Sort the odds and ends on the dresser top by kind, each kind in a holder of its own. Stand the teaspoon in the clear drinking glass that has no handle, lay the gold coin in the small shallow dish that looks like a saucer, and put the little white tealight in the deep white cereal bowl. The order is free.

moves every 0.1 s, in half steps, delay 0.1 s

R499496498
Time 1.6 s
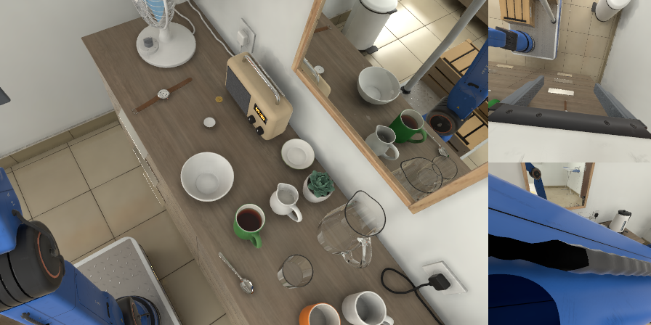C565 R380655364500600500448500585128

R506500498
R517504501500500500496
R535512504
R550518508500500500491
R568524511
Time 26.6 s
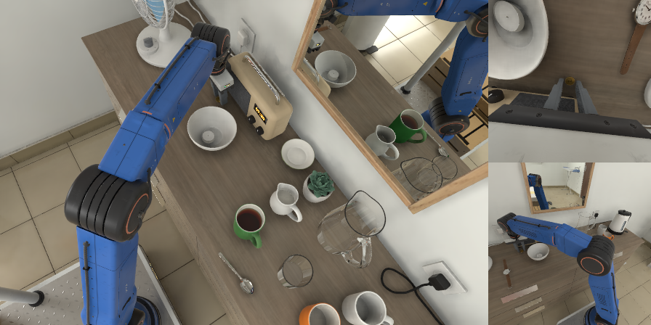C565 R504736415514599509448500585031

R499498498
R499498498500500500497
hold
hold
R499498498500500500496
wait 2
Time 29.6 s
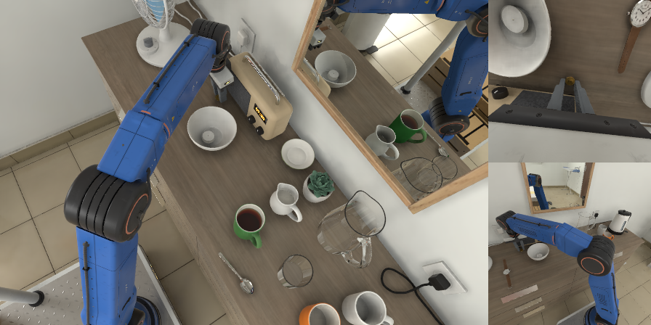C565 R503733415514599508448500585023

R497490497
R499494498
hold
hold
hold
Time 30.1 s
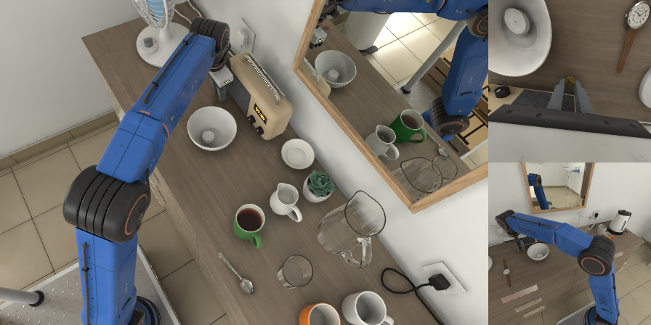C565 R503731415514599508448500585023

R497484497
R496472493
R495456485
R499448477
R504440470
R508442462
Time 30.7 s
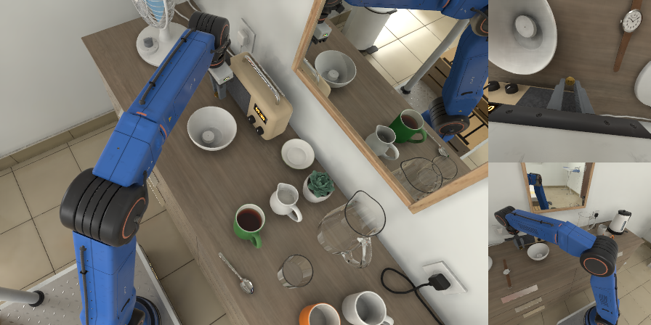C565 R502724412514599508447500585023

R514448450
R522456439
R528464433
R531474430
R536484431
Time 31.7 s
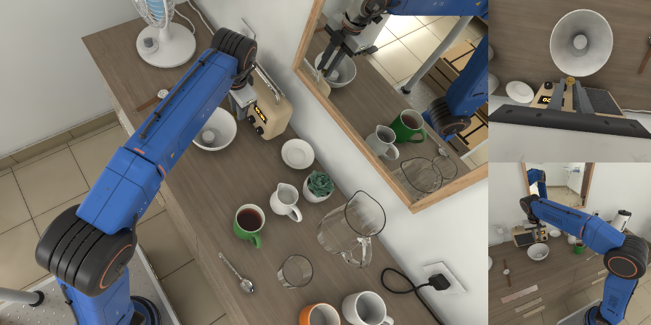C565 R517712383513599509447500585023

R543500433
R541498436
R541502440
R542504444
R550510450
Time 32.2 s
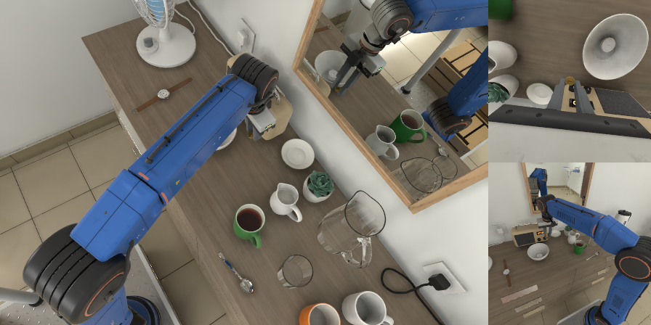C565 R528712367514599510447499585023

R562514457
R571520466
R574524476
R570524490
R565524502
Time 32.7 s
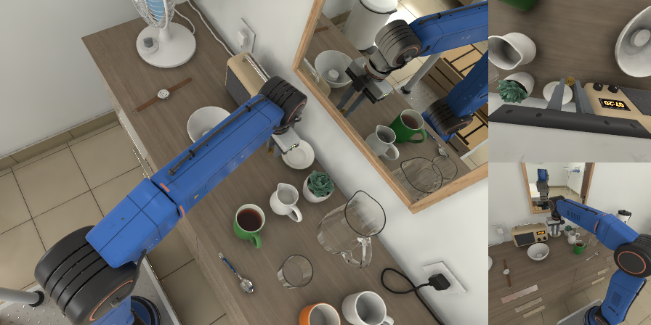C565 R544718357514599510447499585023

R564524510
R559522516
R553518518
R542514517
R529508514
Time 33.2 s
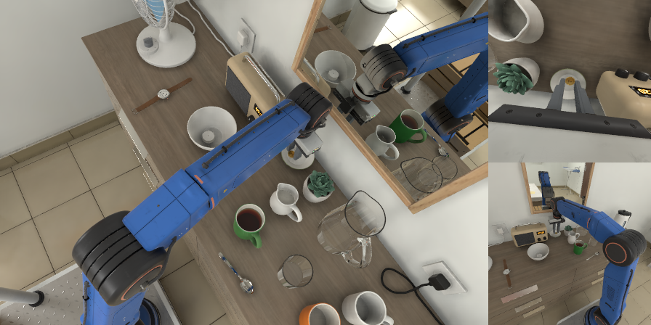C565 R560724359514599509447500585023

R517504509
R508498506
R502496501
hold
hold
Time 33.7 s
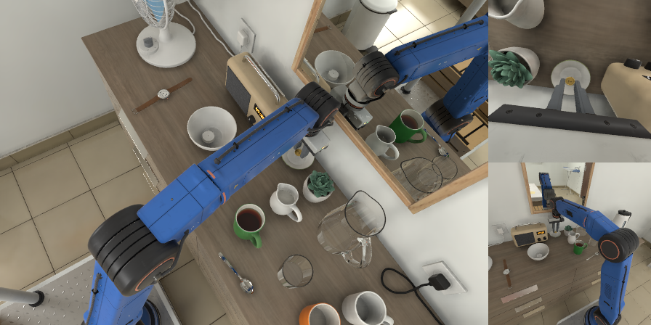C565 R565726361514599509447500585023

hold
hold
R496496501
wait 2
R498498501
hold
R498496501
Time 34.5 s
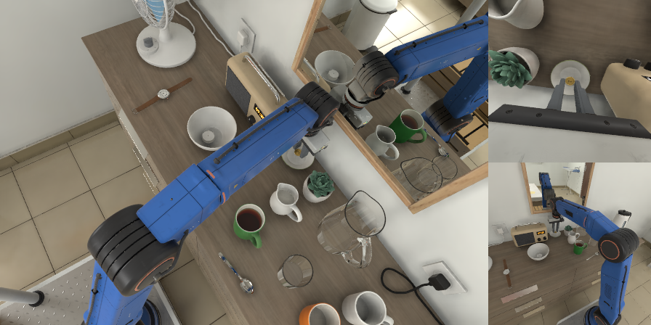C565 R565726361514599509447500585023

R498496501
R498500501
R496508501
R496512499
R498518499
R498520499
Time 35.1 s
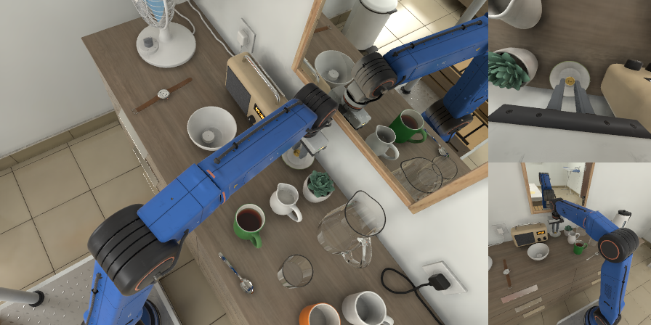C565 R564728362514599509447500585023

R498522499
R498518499
R498512501
R498506501
R498502501
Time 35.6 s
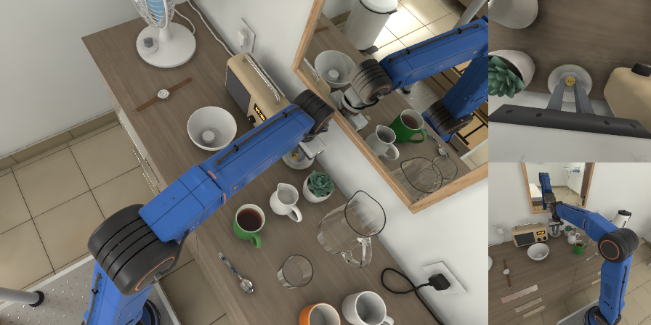C565 R564734361514599509447500585023

hold
R498498499
hold
hold
R498498501500500500514
R498498501500500500505
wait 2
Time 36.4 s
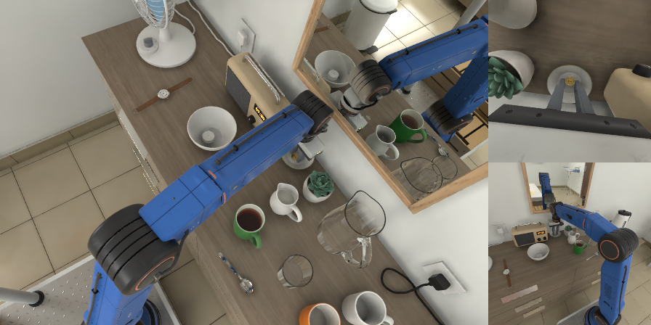C565 R564734361514599509447500585023

hold
R500498500500500500497
hold
hold
R498498499502500499497
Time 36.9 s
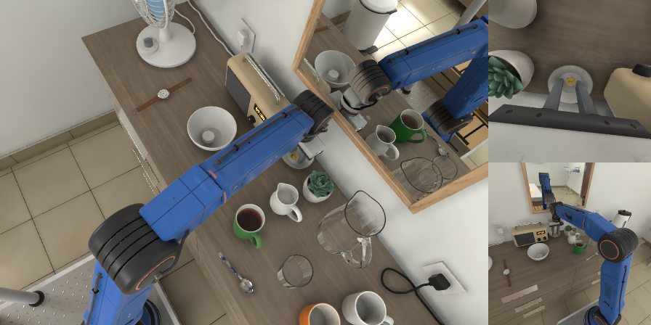C565 R564734362514599509447500585033

hold
hold
hold
hold
hold
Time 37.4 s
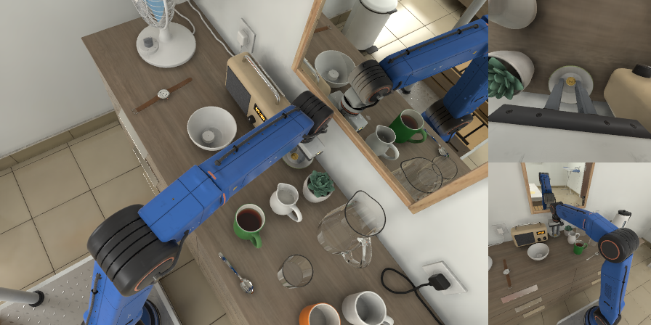C565 R564734361515598510447499585029

hold
R500494500
R500490500
R499484498
R498478499
R497474497
R495474497
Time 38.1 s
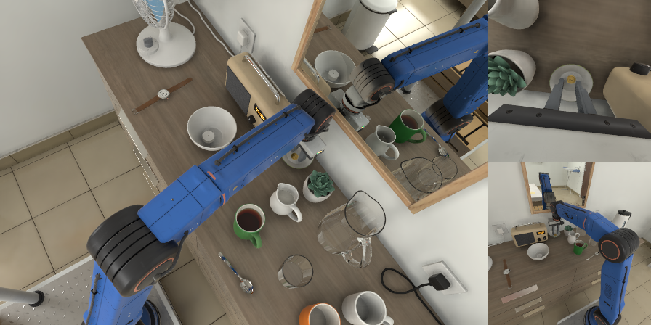C565 R564731361515598510447499585029

R494474495
R495478497
R495484497
R496490499
R496492499
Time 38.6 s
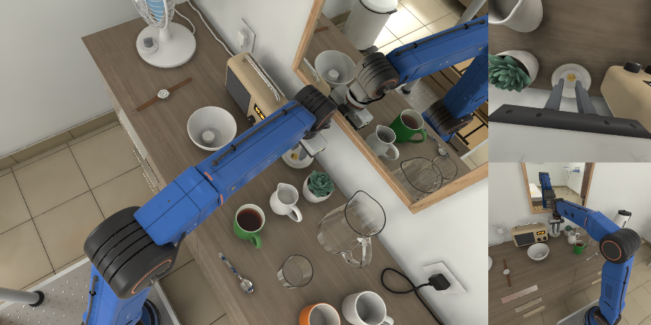C565 R564727361514598510447499585029

hold
hold
hold
R493490496
R483482491
R469472486
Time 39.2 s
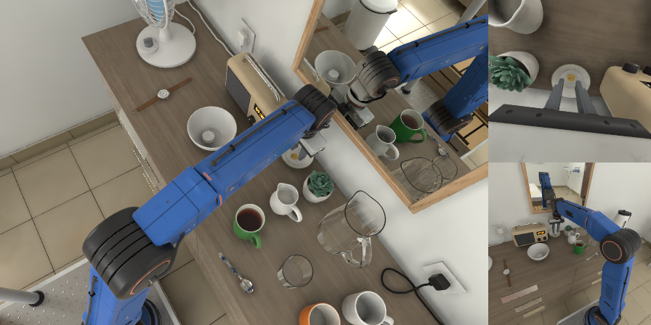C565 R563726360514598510447499585029

R458468483501500502500
R447466482501500504500
R439466483502500506500
R431472487502500508500
R427474493503500510500
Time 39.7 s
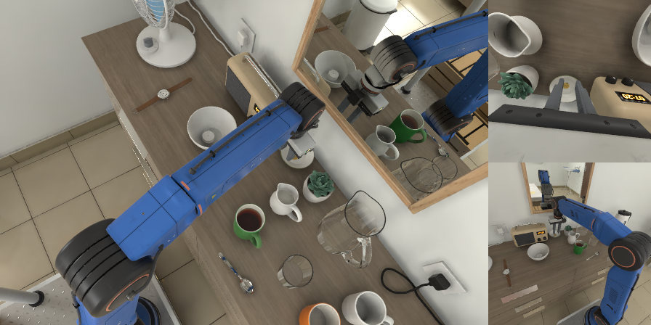C565 R550719356512599511447497585029

R422480498504498513500
R419480501506498515500
R416484506507498517500
R415484509507498517500
R416490512505498517500
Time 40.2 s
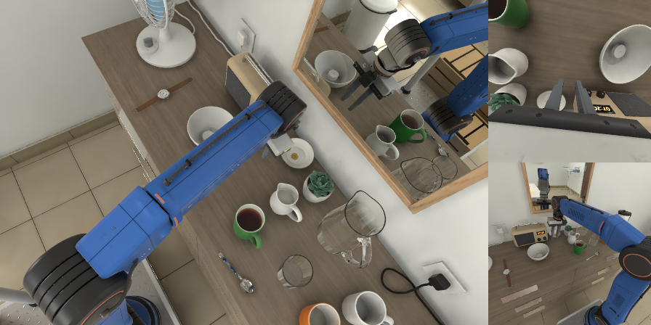C565 R531715356501599516447487584029

R414492513505498515500
R412502514504500513500
R413506515506500513500
R432516516
R459524516502498506500
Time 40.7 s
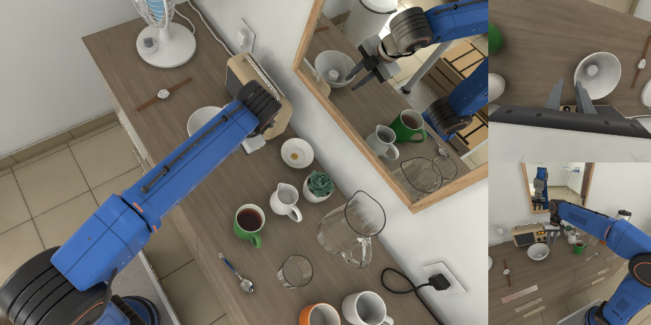C565 R510716360490597520449478583029

R479534514501500504500
R488540510
R493534504
R496522501
R498508501
